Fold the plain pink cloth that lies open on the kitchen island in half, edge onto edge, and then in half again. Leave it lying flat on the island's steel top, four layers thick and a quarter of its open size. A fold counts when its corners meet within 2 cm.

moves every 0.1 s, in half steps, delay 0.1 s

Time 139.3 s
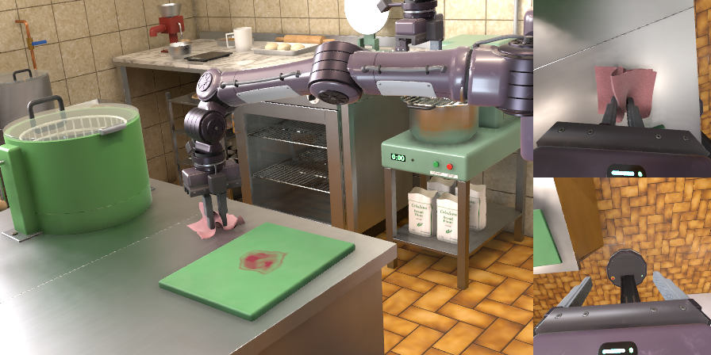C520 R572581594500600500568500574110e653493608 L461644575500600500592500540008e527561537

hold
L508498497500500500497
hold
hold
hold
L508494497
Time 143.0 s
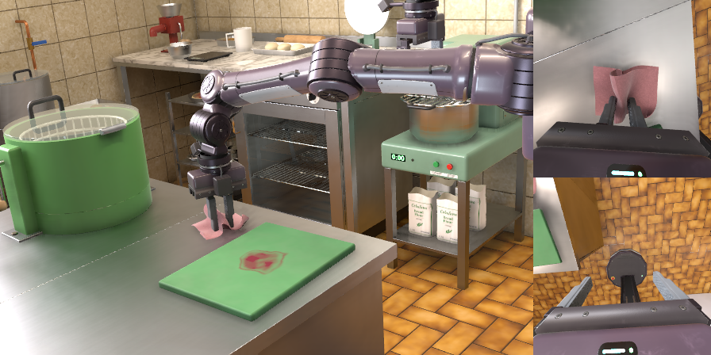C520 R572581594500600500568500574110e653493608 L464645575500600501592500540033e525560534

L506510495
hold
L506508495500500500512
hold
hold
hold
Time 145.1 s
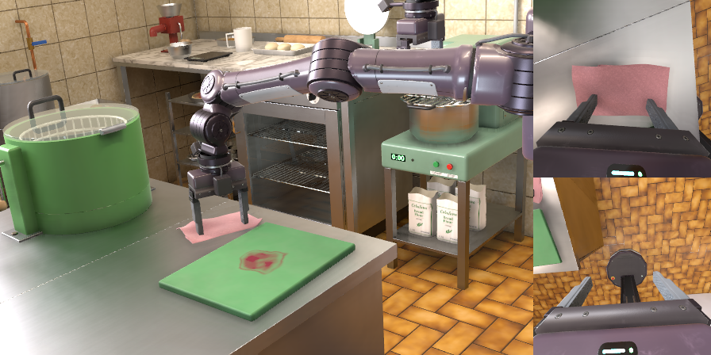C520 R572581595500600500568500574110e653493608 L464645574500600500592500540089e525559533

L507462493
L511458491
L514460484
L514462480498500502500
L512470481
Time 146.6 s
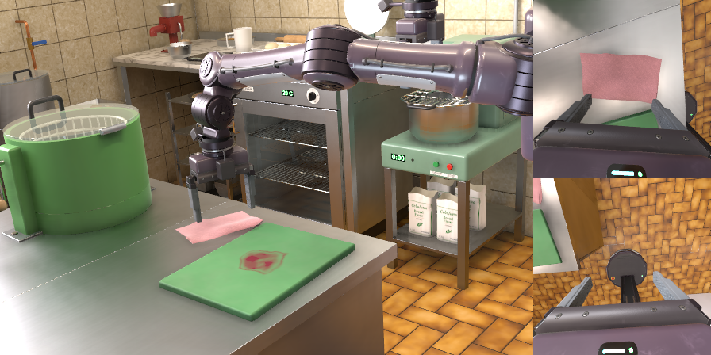C520 R572581594500600500568500574110e653493608 L466638572500600500589500546093e523554526

L506524503500498502468
L504520500
L504518498
L504516500
L504516500
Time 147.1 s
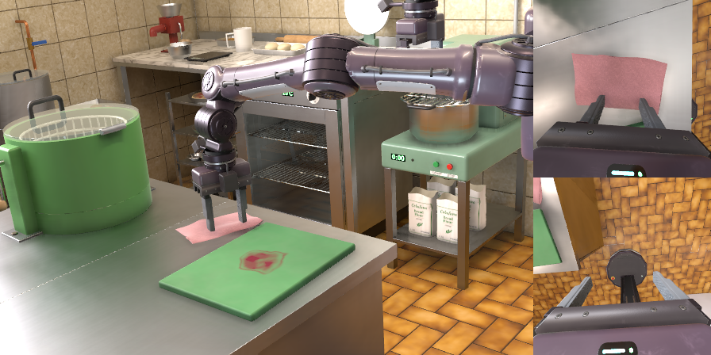C520 R572581594500600500568500574110e653493608 L466644573500600500588500547061e523557527

L506516499
L506512499
L504512498
hold
hold
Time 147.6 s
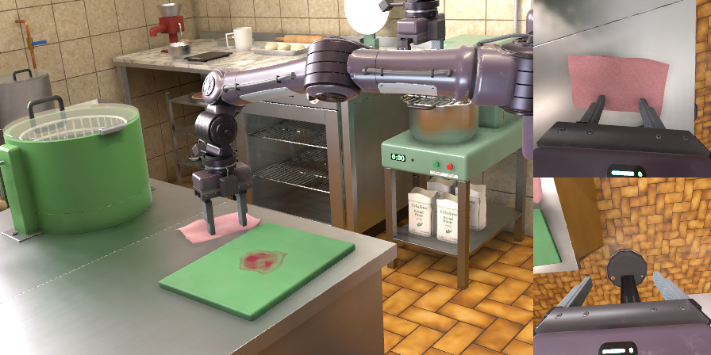C520 R573581594500600500568500574110e653493608 L466646573500600501588500547061e523558527

hold
L504512498498500500494
hold
hold
hold
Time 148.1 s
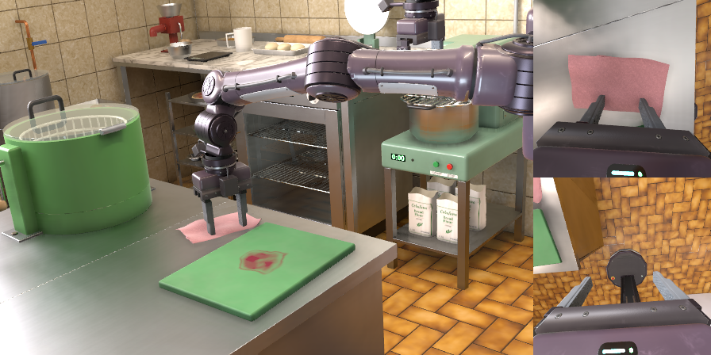C520 R573581594500600500568500574110e653493608 L466646573500600500588500547061e523558528

hold
hold
L504512498498500500494
hold
hold
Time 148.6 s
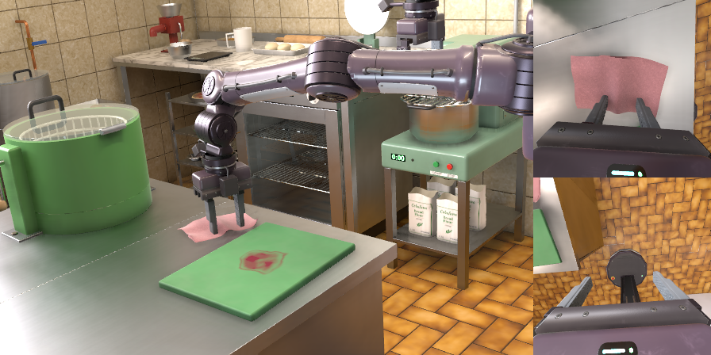C520 R573581594500600500568500574110e653493608 L466646573500600500588500547050e524559528

hold
L504512496500500500493
hold
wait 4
L506512495498500500494
hold
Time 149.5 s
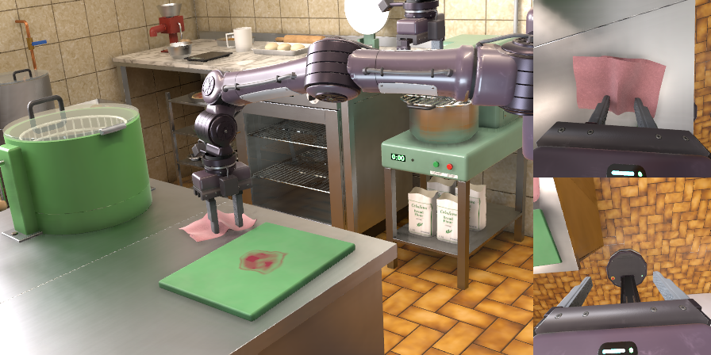C520 R573581594500600500568500574110e653493608 L466646573500600501588500547043e523558527

hold
hold
hold
hold
L504514496498500500493
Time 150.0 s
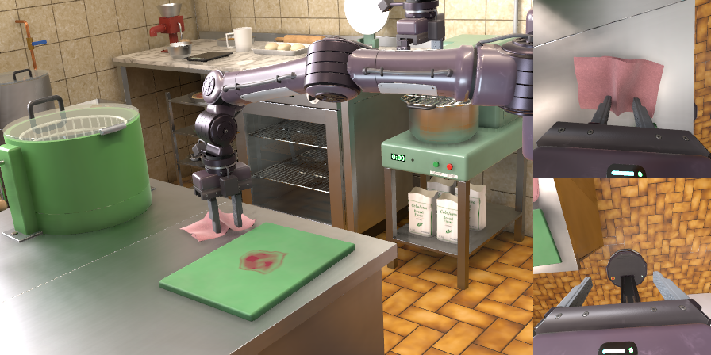C520 R573581594500600500568500574110e653493608 L466646573500600501588500547038e523558527

hold
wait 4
L504514496498500500495
hold
hold
hold
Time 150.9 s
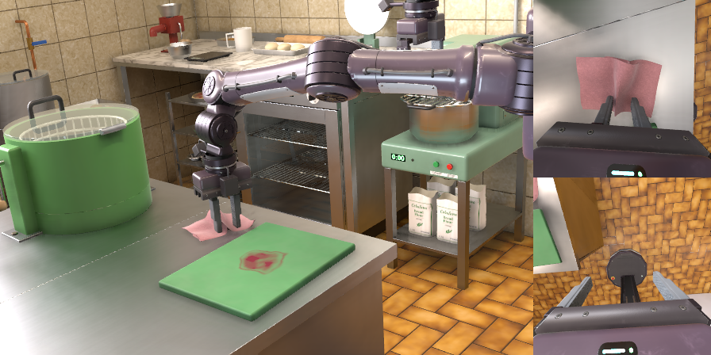C520 R573581594500600500568500574110e653493608 L466646573500600501588500547031e523559528

hold
hold
L504514496498500500496
hold
hold
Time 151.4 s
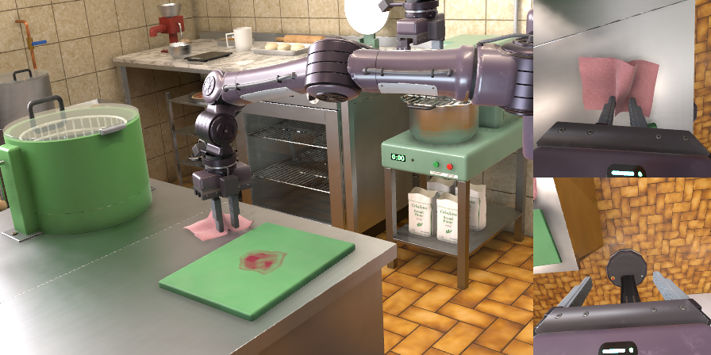C520 R573581594500600500568500574110e653493608 L467646573500600501588500547023e523559528

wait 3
L503510494503500492500
L503508494508500483492e512524539
L501508494508500479500e520528560
L501506494508500481500e522534556
L502506496507500487500
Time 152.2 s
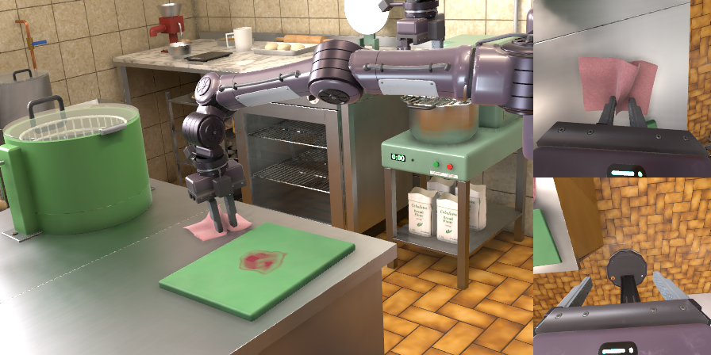C520 R573581595500600500568500574110e653493608 L466645573512599507587486547019e527563537

hold
hold
L508508497
hold
hold
hold
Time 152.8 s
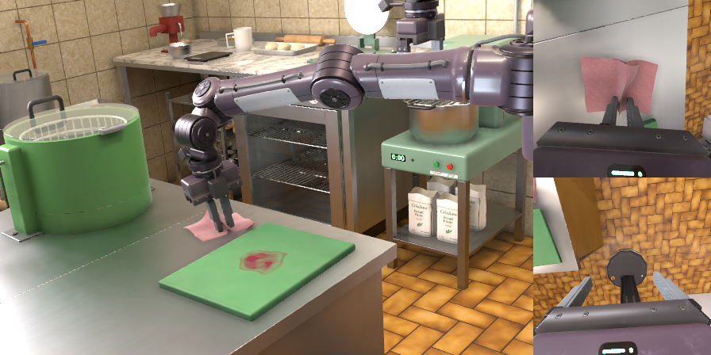C520 R572581594500600500568500574110e653493608 L465645573515599509587483547015e527564538

L508508497500500498503
L508508497500500498503
hold
L508508497500500500503
hold
hold
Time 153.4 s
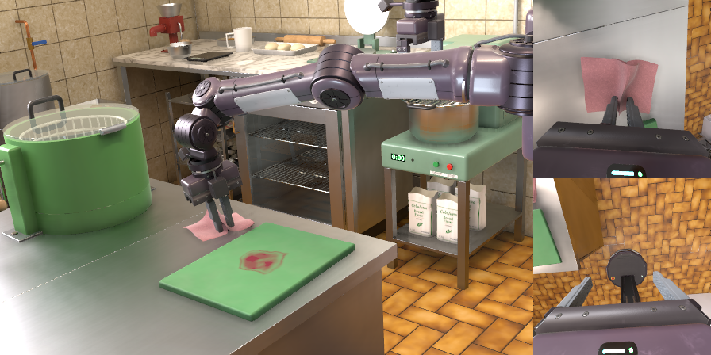C520 R572581594500600500568500574110e653493608 L465645573515599509587483547015e527564538

L506506495498500498494
L503506494
L503506494500500500500
L506504495500500500491
L506500497500500500495
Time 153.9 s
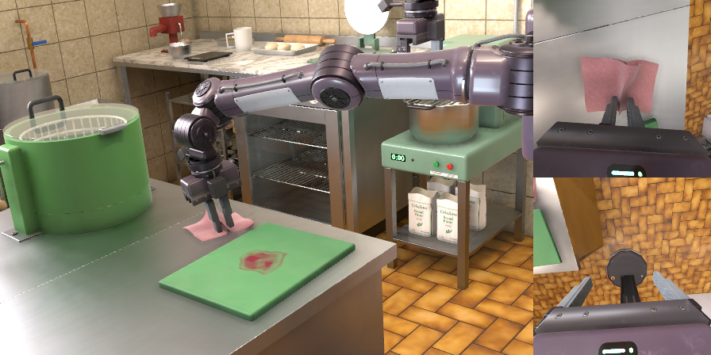C520 R572581595500600500568500574110e653493608 L465645572515599508587483547009e527564538

L506496497500500500495
L506494497
hold
hold
hold
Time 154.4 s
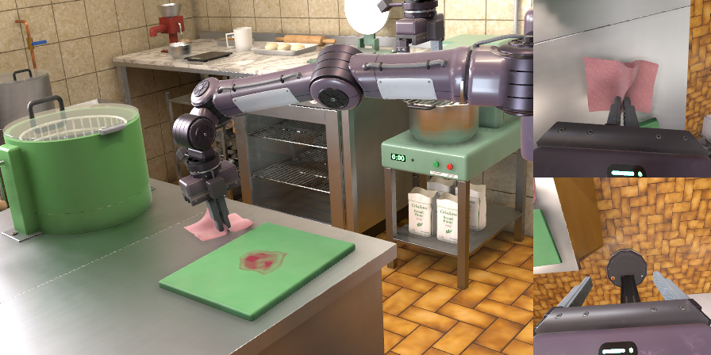C520 R572581594500600500568500574110e653493608 L465644572515599508587483547005e527563538

hold
hold
L508498497
hold
L508496497
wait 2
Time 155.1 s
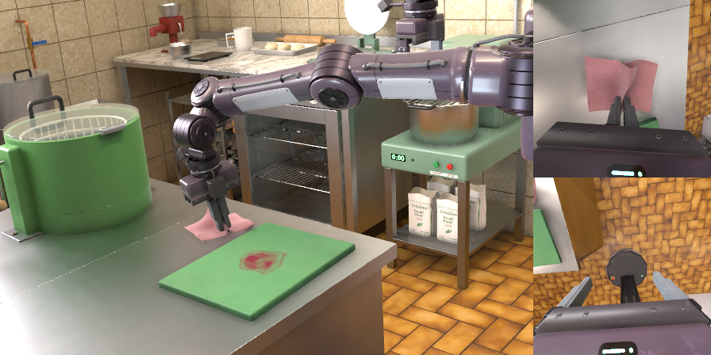C520 R572581594500600500568500574110e653493608 L465644572515599508587483547005e527563538

hold
L508486501e502492500
L510470503e497476494
L512456503500498498500e500466496
L515452505502496498500e504470498
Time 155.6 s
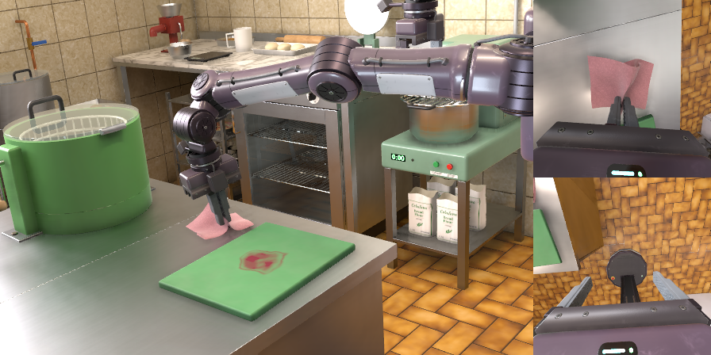C520 R572581594500600500568500574110e653493608 L466639573516598508586482547005e526558536

L515450508502496498500e502472502
L519454512502496498500e504474502
L531456525504492496500e504474500
L542462536503486494500e503470494
L553478547505482491500e499482488
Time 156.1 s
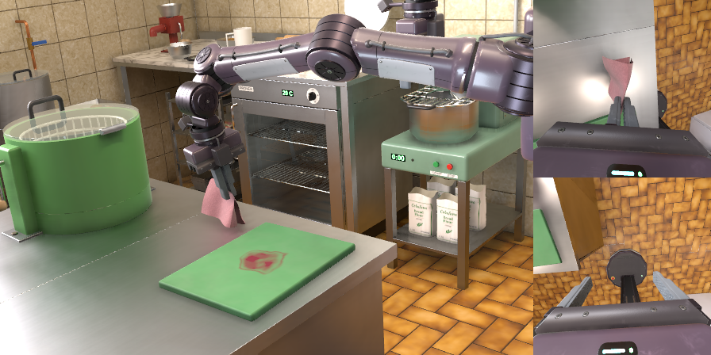C520 R572581594500600500568500574110e653493608 L471627579518598512582478553005e527548534

L560496556509480489500e494500485
L567506563509476487500
L569506567511476487500
L561504560511478489500
L547502545509482493500
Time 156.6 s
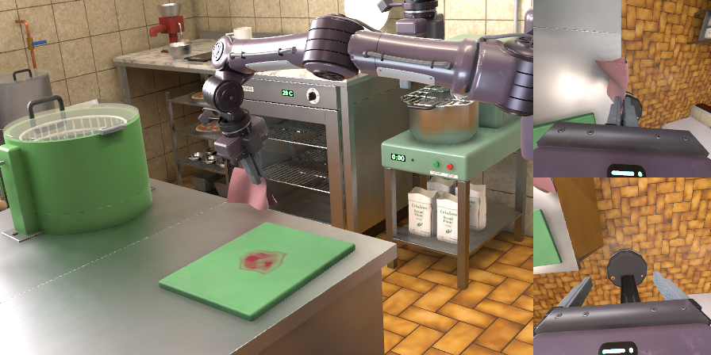C520 R572581594500600500568500574110e653493608 L487628596525594525566465566005e524550526

L527500525
L511498507502498498500
hold
L504500500
hold
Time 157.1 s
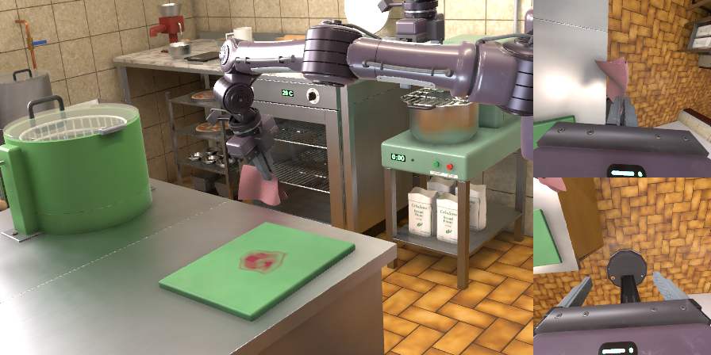C520 R572581594500600500568500574110e653493608 L490628599526593528563462568005e523551524

hold
hold
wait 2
L516514514504498498500
L529530527507498493500
L529538525507500493500
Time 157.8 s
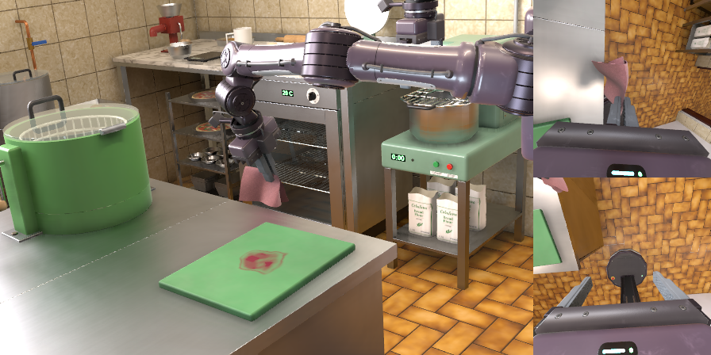C520 R572581594500600500568500574110e653493608 L493632602528591530562459567005e523554525

L518536514
L504534500
L490532485502500500500
L479522474
L476512466
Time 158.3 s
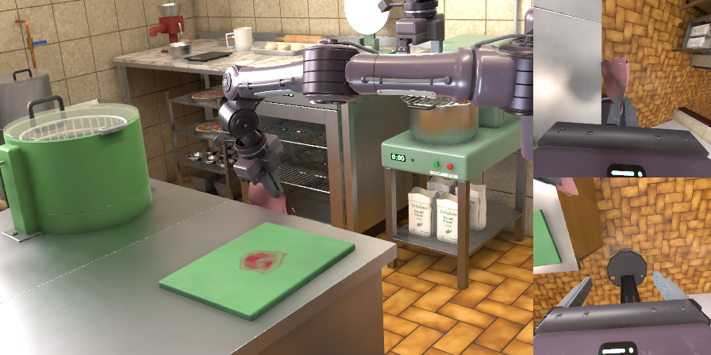C520 R572581594500600500568500574110e653493608 L492641601530590532561456566005e522560524

L470502463e500496502
L465500457
L463498456
L465500455
L461502454
